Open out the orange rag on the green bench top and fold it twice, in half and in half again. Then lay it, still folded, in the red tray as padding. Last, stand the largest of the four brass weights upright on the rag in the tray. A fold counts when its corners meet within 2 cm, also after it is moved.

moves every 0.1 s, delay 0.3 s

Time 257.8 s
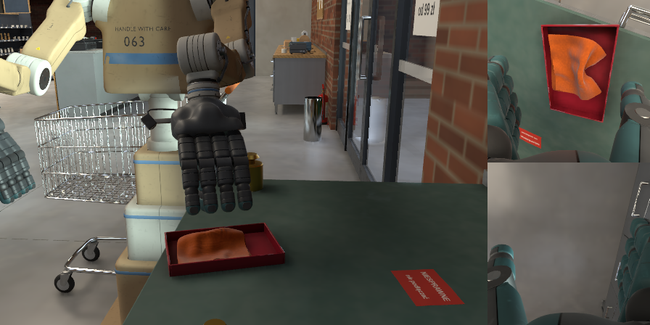C516 R357583493499600500600501490156t500404681i543593684m514593684r486593684l457593684e356532576 L487577453508594466480535591156t500593682i543408684m514408684r486408684l457408684e495524559

L508489533497493506500t500490499i500510499m500510499r500510499l500510499
L510487541496491508500t500490499i500510499m500510499r500510499l500510499
L511486547496489510500t500490499i500511500m500511500r500511500l500511500
L512484552496488510500t500490499i500512500m500512500r500512500l500512500
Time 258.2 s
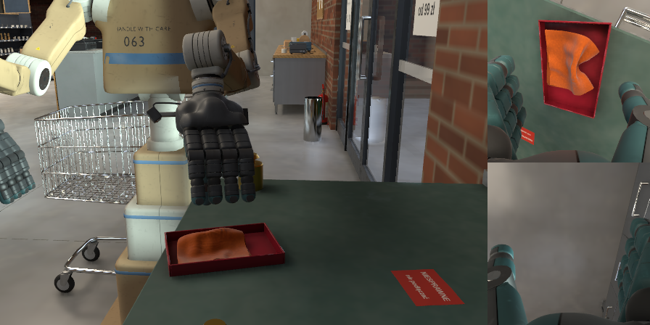C516 R357583493500600500600500490156t500404681i543593684m514593684r486593684l457593684e356532576 L489574459506593463473537589142t500586681i543418684m514418684r486418684l457418684e498531563

L512484554497488511500t500489499i500512500m500512500r500512500l500512500
L512485553497488512500t500489500i500505500m500505500r500505500l500505500
L513487553498488513500t500495500i500505500m500505500r500505500l500505500
L512491554499488514500t500495500i500503500m500503500r500503500l500503500
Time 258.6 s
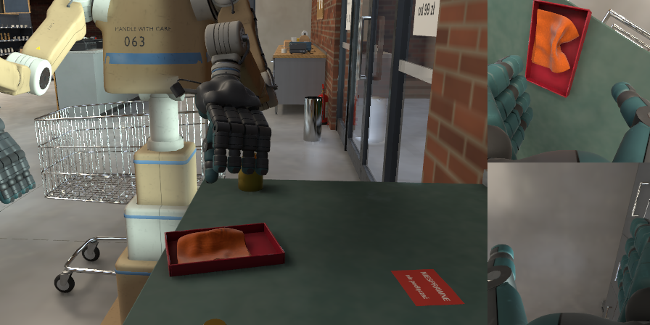C516 R357583493500600500600500490156t500404681i543593684m514593684r486593684l457593684e356531576 L494567482499589455451538578115t500574680i543433684m514433684r486433684l457433684e514549583

L511496555499489516500t500499500i500501500m500501500r500501500l500501500
L511500556500489517500t500491500i500503500m500503500r500503500l500503500
L511502556501489518500t500497500i500502500m500502500r500502500l500502500
L510503556501489518500t500492500i500504500m500504500r500504500l500504500
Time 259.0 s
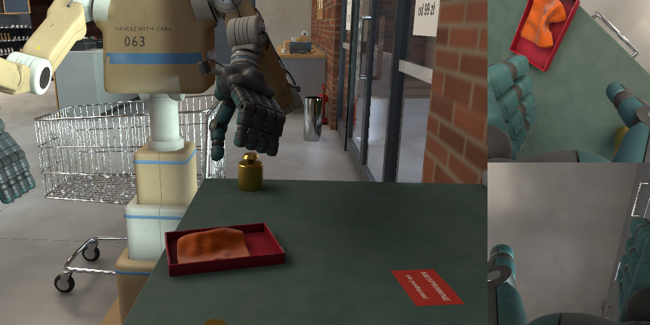C516 R357583493500600500600500490156t500404681i543593684m514593684r486593684l457593684e356531576 L500564505489586450431530566105t500568680i543437683m514437683r486437683l457437683e535552602

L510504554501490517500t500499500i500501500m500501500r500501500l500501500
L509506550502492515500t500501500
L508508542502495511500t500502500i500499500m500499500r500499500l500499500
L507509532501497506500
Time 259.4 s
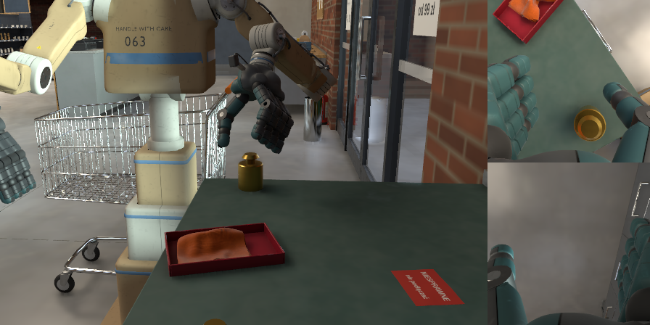C516 R358582493499600500600501490156t500404681i543593684m514593684r486593684l457593684e356531576 L505566528477582447416511553097t500563680i543440683m514440683r486440683l457440683e563537630

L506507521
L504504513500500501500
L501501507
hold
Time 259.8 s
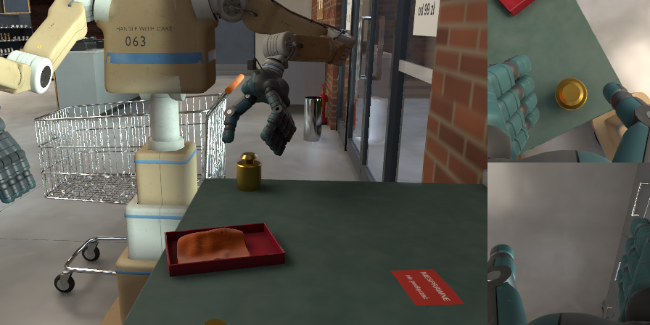C516 R357582493499600500600501490156t500404681i543593684m514593684r486593684l457593684e356531576 L508570542471580447413501549099t500564680i543439683m514439683r486439683l457439683e576516645

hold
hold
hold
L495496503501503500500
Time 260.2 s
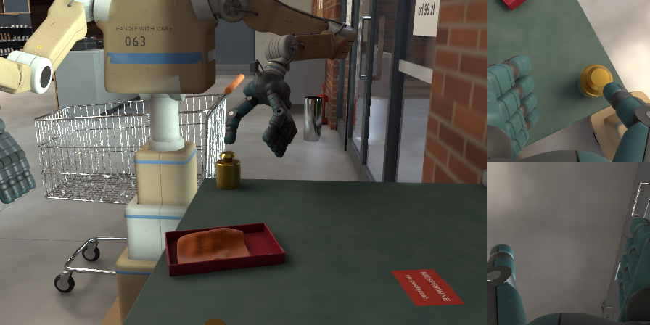C516 R357583493499600500600501490156t500404681i543593684m514593684r486593684l457593684e357531576 L508571543471579447413500549099t500564680i543439683m514439683r486439683l457439683e576514646

L490495504501507500500
L481495505501513499500
L475496506501517499500
L471498506500519500500
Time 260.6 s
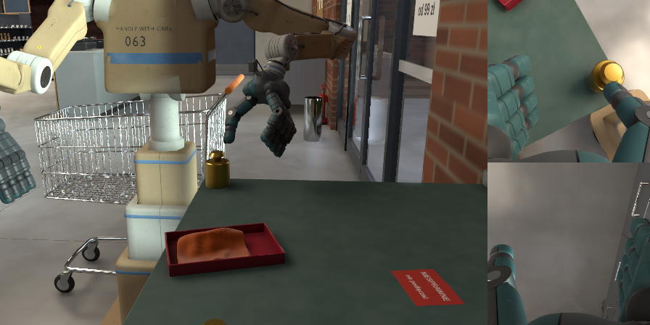C516 R357583493499600500600501490156t500404681i543593684m514593684r486593684l457593684e357531576 L507570544469580448414500552099t500564680i543439683m514439683r486439683l457439683e576514645

L472501506500518501500
L479502506500514501500
L486502504499509501500
L493500503499505501500
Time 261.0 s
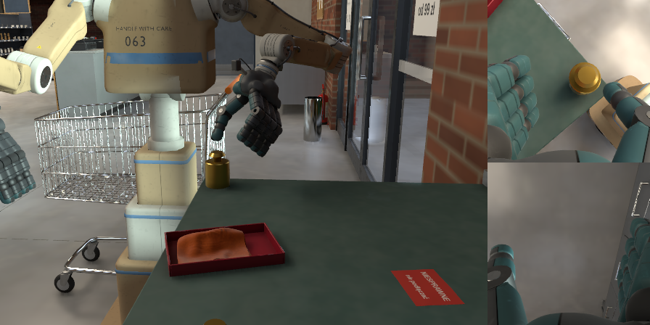C516 R357583493499600500600501490156t500404681i543593684m514593684r486593684l457593684e356531576 L494570546456580460432500573099t500564680i543439683m514439683r486439683l457439683e569529641

hold
hold
hold
hold
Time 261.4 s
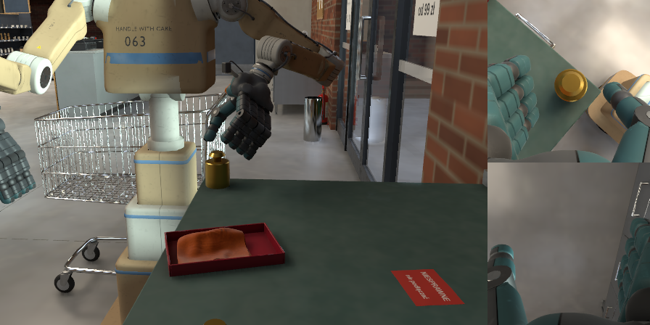C516 R357583493499600500600501490156t500404681i543593684m514593684r486593684l457593684e357531576 L490571547452579463439500580099t500564680i543439683m514439683r486439683l457439683e566534640

hold
L500498501
hold
L500498501
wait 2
L499501501t500495500i500505500m500505500r500505500l500505500
L497505501
L495510501i500505500m500505500r500505500l500505500
L494514501t500495500i500504500m500504500r500504500l500504500
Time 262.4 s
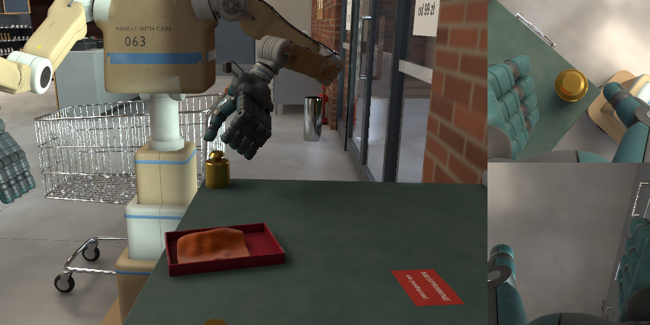C516 R357583493499600500600501490156t500404681i543593684m514593684r486593684l457593684e357531576 L491571547452580463439500579099t500564680i543439683m514439683r486439683l457439683e567534640

L494516500t500493500
L494516500t500498500
L496516500t500493500i500503500m500503500r500503500l500503500
L497515500t500499500i500501500m500501500r500501500l500501500
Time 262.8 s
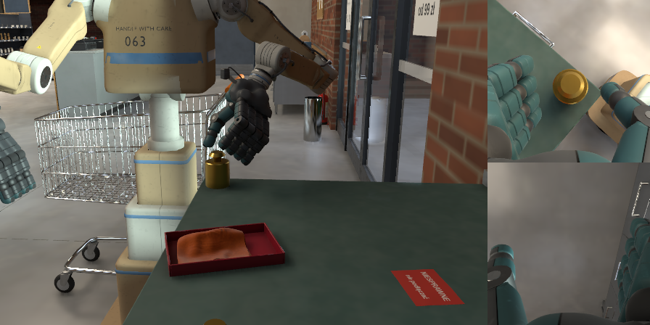C516 R357583493499600500600501490156t500404681i543593684m514593684r486593684l457593684e357531576 L489577547452579463439500579089t500559680i543444683m514444683r486444683l457444683e558545643

L498514500t500501500
L498513500t500502500
L498510500
L498506500
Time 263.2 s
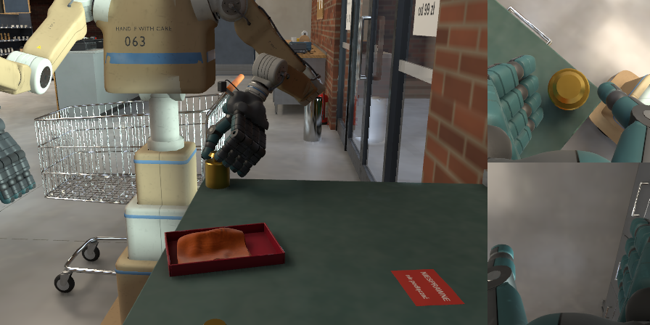C516 R357583493499600500600501490156t500404681i543593684m514593684r486593684l457593684e357531576 L487585546451579463439499579083t500555680i543446683m514446683r486446683l457446683e550553645

hold
L500499501
hold
hold
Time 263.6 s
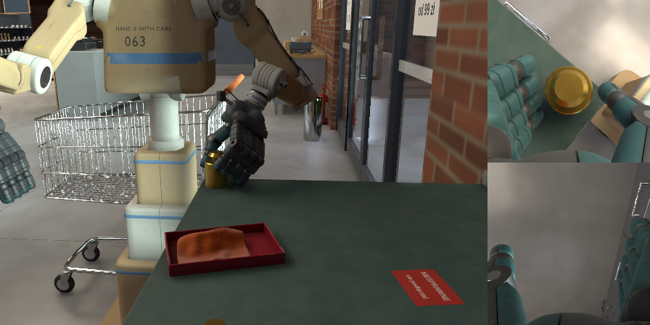C516 R357583493499600500600501490156t500404681i543593684m514593684r486593684l457593684e357531576 L486589546452580464439499579084t500557680i543446683m514446683r486446683l457446683e546556646

Lt500497500i500503500m500503500r500503500l500503500
Lt500495500i500505500m500505500r500505500l500505500
hold
Lt500495500i500505500m500505500r500505500l500505500
Lt500495500i500505500m500505500r500505500l500505500
Lt500495500i500505500m500505500r500505500l500505500
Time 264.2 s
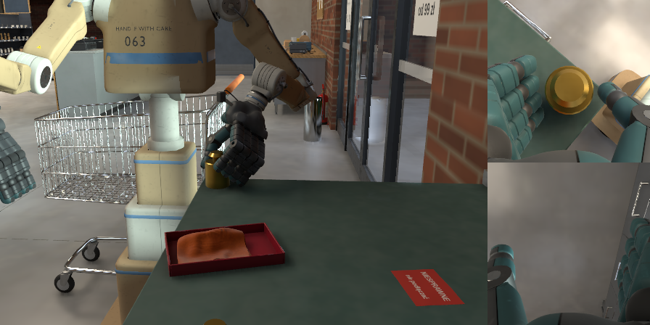C516 R357583493499600500600501490156t500404681i543593684m514593684r486593684l457593684e357531576 L486589546452580464439499579080t500555680i543449684m514449684r486449684l457449684e546556646

Lt500495500i500505500m500505500r500505500l500505500
Lt500495500i500505500m500505500r500505500l500505500
Lt500495500i500505500m500505500r500505500l500505500
Lt500495500i500505500m500505500r500505500l500505500
Lt500495500i500505500m500505500r500505500l500505500
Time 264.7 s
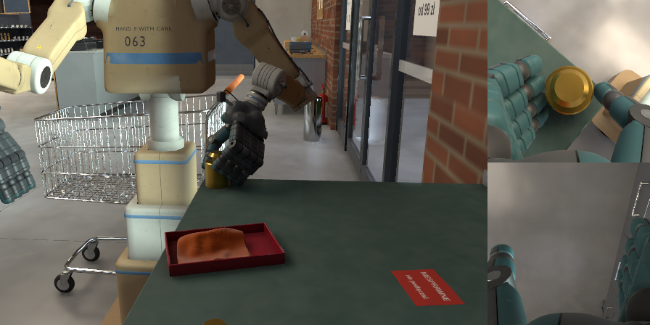C516 R357583493499600500600501490156t500404681i543593684m514593684r486593684l457593684e357531576 L486589546452580464439499579068t500549680i543456684m514456684r486456684l457456684e546556646

Lt500495500i500505500m500505500r500505500l500505500
Lt500500499i500505500m500499500r500501500l500505500
Li500505500m500499500l500505500
Li500506500l500506500
hold
hold
Lt500500501
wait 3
Li500506500l500506500
hold
Li500501499m500501499r500501499l500501499
Lt500489498i500505499m500505499r500505499l500505499
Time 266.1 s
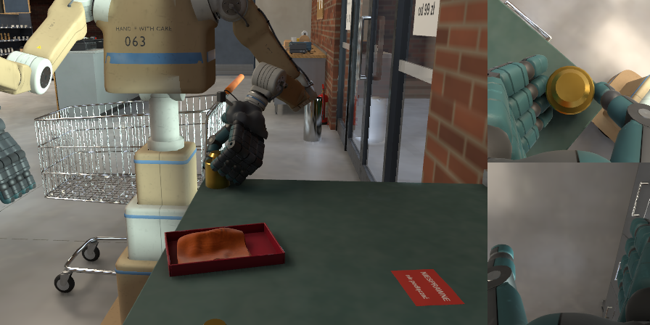C516 R357583493499600500600501490156t500404681i543593684m514593684r486593684l457593684e357531576 L487589545452580463439500579058t500546681i543462684m514462684r486462684l457462684e546556646

Lt500479495i500510498m500510498r500510498l500510498
Lt500471492i500514497m500514497r500514497l500514497
Li500513497l500513497
Lt500472493i500514497m500514497r500514497l500514497
Lt500473493
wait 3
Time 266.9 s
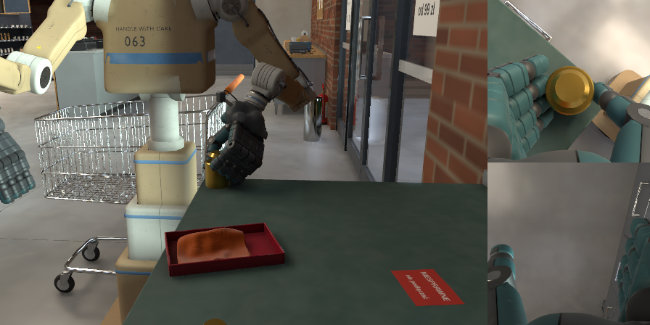C516 R357583493499600500600501490156t500404681i543593684m514593684r486593684l457593684e357531576 L487589545452580463439500579055t500544680i543463684m514463684r486463684l457463684e546556647

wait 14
L499495502
L500492501
L500486499500500500500
L500479497
L498474497
L500470499
L501475500
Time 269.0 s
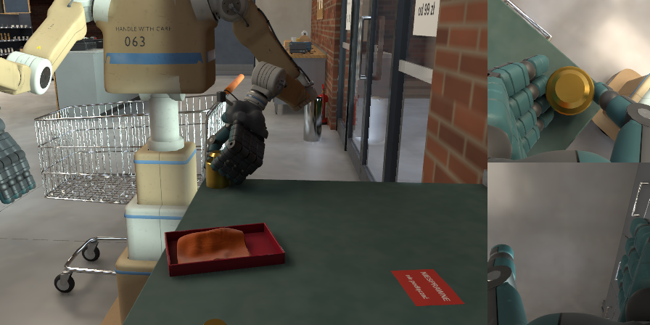C516 R357583493499600500600501490156t500404681i543593684m514593684r486593684l457593684e357531576 L487589545453581464439499579055t500544680i543463684m514463684r486463684l457463684e547555646

L501482500
hold
L499492501
hold
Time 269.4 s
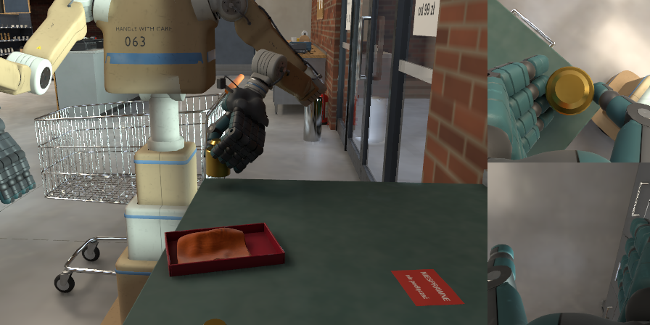C516 R357583493499600500600501490156t500404681i543593684m514593684r486593684l457593684e356531576 L487580544453580463439500579055t500544680i543463684m514463684r486463684l457463684e553550641

hold
hold
hold
L499494502
hold
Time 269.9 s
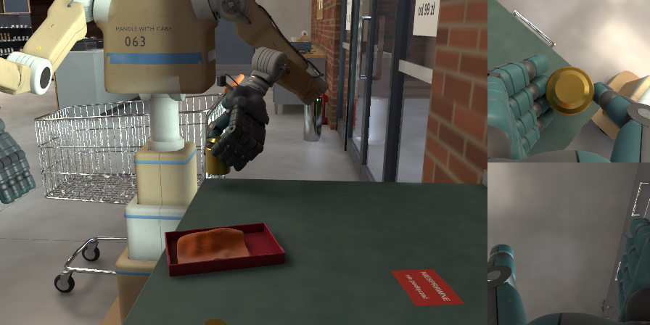C516 R357583493499600500600501490156t500404681i543593684m514593684r486593684l457593684e356531576 L487579544452580463439500579055t500544680i543463684m514463684r486463684l457463684e554549640

hold
hold
L500493497500499500500
L500492491500497500500
L501491482500494500500
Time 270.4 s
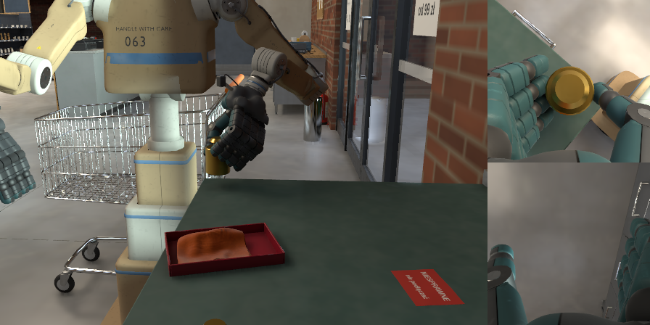C516 R357583493499600500600501490156t500404681i543593684m514593684r486593684l457593684e356531576 L487579543452580463439500579055t500544680i543463684m514463684r486463684l457463684e554549640

L502491475500491500500
L503489469499490500500
L503489468499489500500
L503489467499489500500
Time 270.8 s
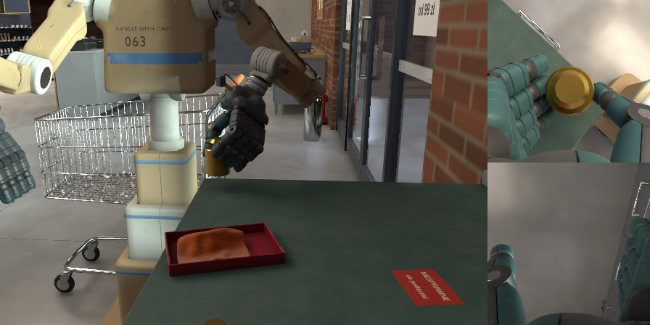C516 R357583493499600500600501490156t500404681i543593684m514593684r486593684l457593684e356531576 L488579537455580461434500575055t500544680i543463684m514463684r486463684l457463684e549553634

L503489467500489500500
L503488465499488500500
L502488464499488499500
L502488464499488499500
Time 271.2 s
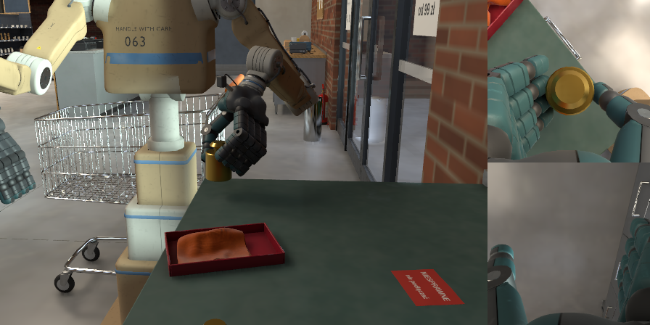C516 R357583493499600500600501490156t500404681i543593684m514593684r486593684l457593684e356531576 L489577524461580455424499565055t500544680i543463684m514463684r486463684l457464684e544556626

L502488464499487500500
L501489464499487500500
L499489464499487499500
L497490463499487499500
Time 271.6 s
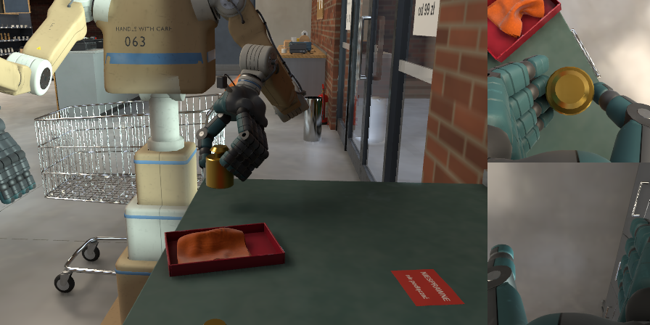C516 R357583493499600500600501490156t500404681i543593684m514593684r486593684l457593684e356532576 L490576507470581449414499551055t500544680i543463684m514463684r486463684l457463684e534558613

L495491463499487500500
L495491463499486500500
L495491463499486499500
L495491463498487499500
